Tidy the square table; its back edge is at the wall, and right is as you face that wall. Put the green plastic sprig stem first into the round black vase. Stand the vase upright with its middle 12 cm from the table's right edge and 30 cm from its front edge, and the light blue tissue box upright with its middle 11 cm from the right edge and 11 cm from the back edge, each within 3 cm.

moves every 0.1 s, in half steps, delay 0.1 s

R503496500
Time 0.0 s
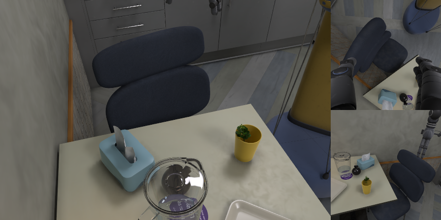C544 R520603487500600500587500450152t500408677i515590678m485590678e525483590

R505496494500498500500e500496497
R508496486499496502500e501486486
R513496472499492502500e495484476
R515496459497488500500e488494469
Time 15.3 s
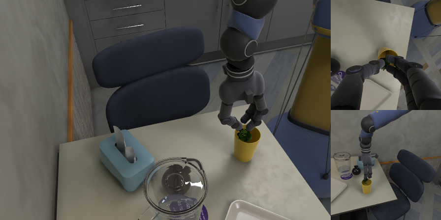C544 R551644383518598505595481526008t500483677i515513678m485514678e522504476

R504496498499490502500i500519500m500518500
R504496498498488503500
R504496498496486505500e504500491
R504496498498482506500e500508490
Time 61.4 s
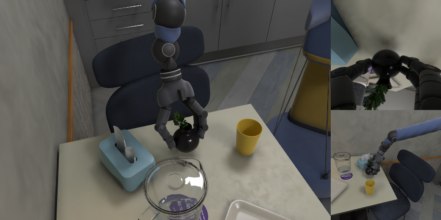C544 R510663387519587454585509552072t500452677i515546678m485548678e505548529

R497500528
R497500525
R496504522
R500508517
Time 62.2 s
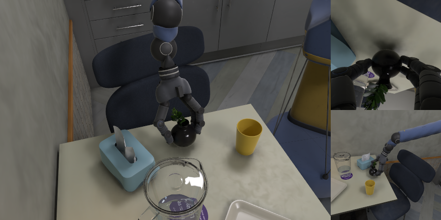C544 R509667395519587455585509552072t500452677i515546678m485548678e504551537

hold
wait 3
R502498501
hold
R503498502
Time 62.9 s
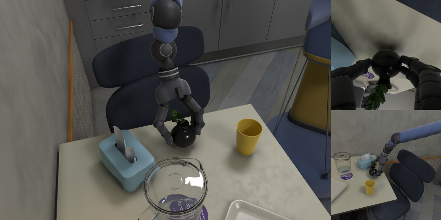C544 R509668395519587455585509552072t500452677i515546678m485548678e504551536

R503498502
hold
R503500500
R503502500
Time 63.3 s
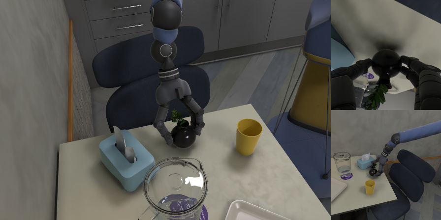C544 R509668395519587455585509552072t500452677i515546678m485548678e504551536

hold
R502500501
hold
R503500502
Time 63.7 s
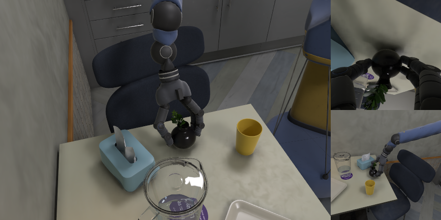C544 R509669395519587455585509552072t500452677i515546678m485548678e504551536

hold
R503500500
R503500500
R502500501
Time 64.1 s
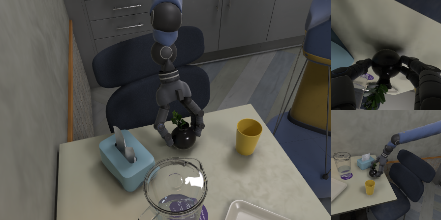C544 R509670395519587455585509552072t500452677i515546678m485548678e504552536

R502498501
R502498501
R502500501
R502502501
R502496501
hold
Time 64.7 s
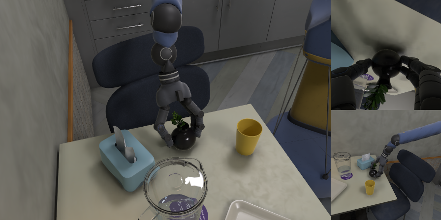C544 R509671395519587455585509552072t500452677i515546678m485548678e504552536

R503496500
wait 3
Rt500508499i500494499m500494499
Rt500501500i500499500m500499500
Rt500498500i500502500m500502500
Rt500497500i500503500m500503500
Rt500497500i500504500m500504500
Rt500492500i500508500m500507500
Rt500485500i500515500m500515500
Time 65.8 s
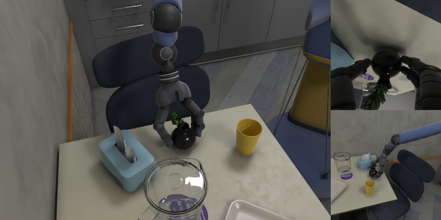C544 R509670395519587455585509552078t500449677i515549678m485551678e504552536

Rt500479500i500521500m500521500
Rt500481500i500521500m500520500
Rt500487500i500515500m500513500
Rt500491499i500507499
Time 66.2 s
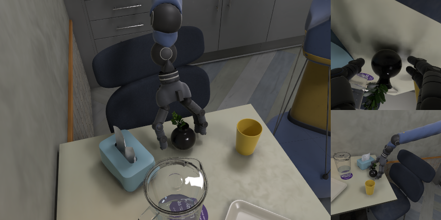C544 R509671395519587455585509552121t500428677i515571679m485572679e504552536

hold
Rt500497500
Rt500501500
Rt500501500
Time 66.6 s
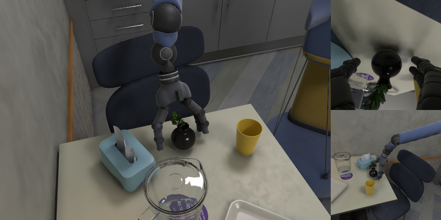C544 R509671395519587455585509552136t500419676i515577678m485578679e504552536

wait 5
R502494501
R501490506
R499482509
R498474513
R495466516
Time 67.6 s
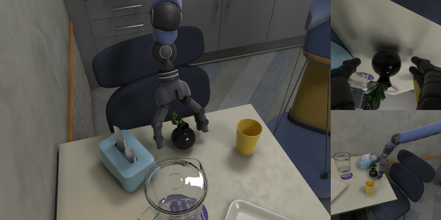C544 R508669396519587455585509552134t500421676i515577678m485578679e504551537

R493460520
R493458520
R491458519
R489456515
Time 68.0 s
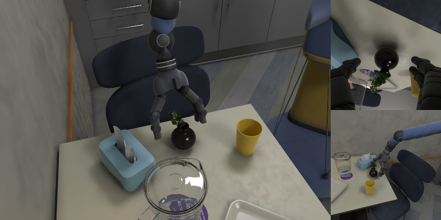C544 R507662400519587454585509551134t500421676i515578678m485578679e505550543

R489456512
R487454511
R487456511
R486454509e502500511
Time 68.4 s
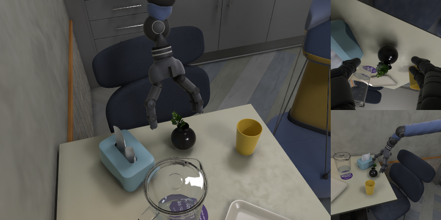C544 R504653402519587454585509551134t500421676i515578678m485578679e506548547

R487454508e502498511
R487454508
R486456509
R484460505
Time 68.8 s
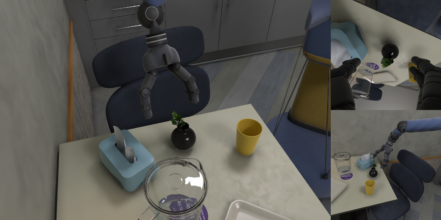C544 R500644404519587454585509551134t500421676i515578678m485578679e507546550

R480464500502498501500
R473472493503494502500
R469478485504494501500
R467482481504494501500
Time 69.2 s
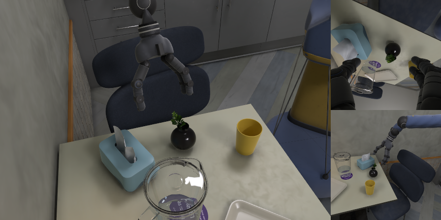C544 R495637404519588456584509553134t500421676i515578678m485578679e509542549

R465484480506492502500
R464484478506492502500
R463484476505492504500
R462486477505494504500
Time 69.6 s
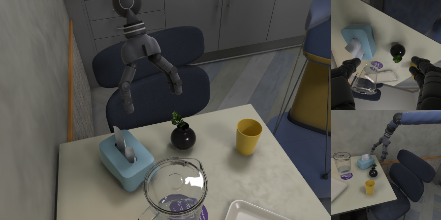C544 R487634400521589460581506558134t500421676i515578678m485578679e510536538

R464488478503494502500
R466490475503496502500
R468494472503496502500
R471496469502498501500
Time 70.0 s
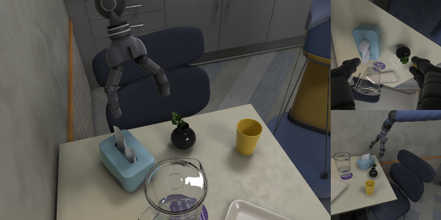C544 R479632395522591464578505562134t500421676i515578678m485578679e512531526

R471502469e496516448
R470502470
R471502469
R474502468
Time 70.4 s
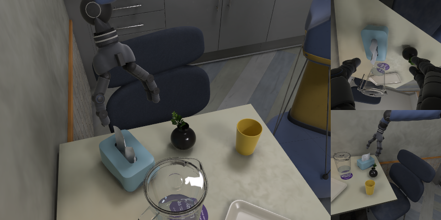C544 R472633388523591465577505563134t500421676i515578678m485578679e512532515

R474502468
R476506472
R479512477
R489524485
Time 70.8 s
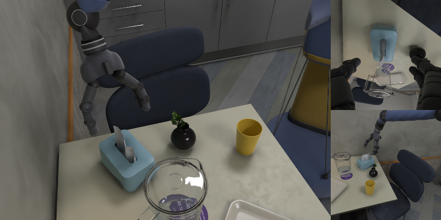C544 R465634381522591465577505563134t500421676i515578678m485578679e513533505

R498530489
R502538494
R505540496
R505538496
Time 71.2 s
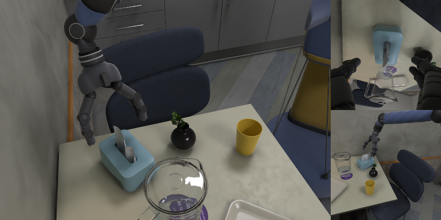C544 R464641379522591466577505563134t500421676i515578678m485578679e512537502

R505532496
R505524496
R506516499
R506508499
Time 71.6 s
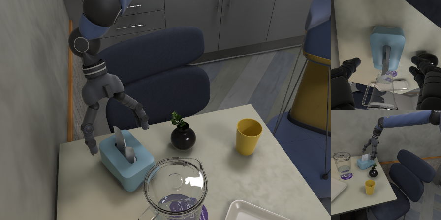C544 R464649378522591465578505563134t500421676i515578678m485578679e510541501

R503502500
hold
hold
hold
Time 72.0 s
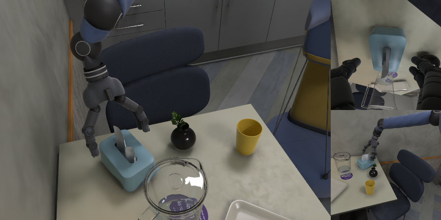C544 R464651377522591465578505563134t500421676i515578678m485578679e510541501

hold
hold
R504494501
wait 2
R502496501
hold
Rt500504500i500495500m500497499
R503498500t500505500m500496499
R503500500m500496500
